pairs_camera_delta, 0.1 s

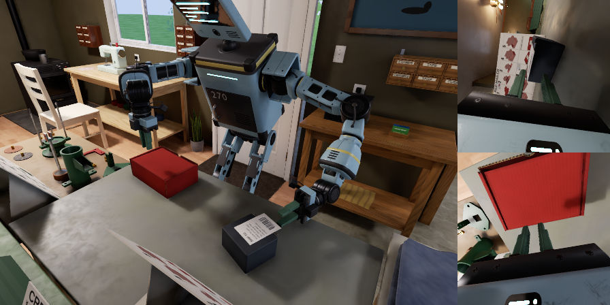R -311 -28 987, -1 88 48, 76 32 -56, 18. L 163 200 793, -82 32 -48, 4 86 52, 32. Base. Camera 1424, 2 -88 -48

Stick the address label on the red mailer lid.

R: position x=+0 y=+0 z=+0 | L: position x=-2 y=+0 z=-2 rotation rx=+0.0 ry=-0.1 rz=-0.1 | base forward=+0 left=+0 turn_left=+0.0
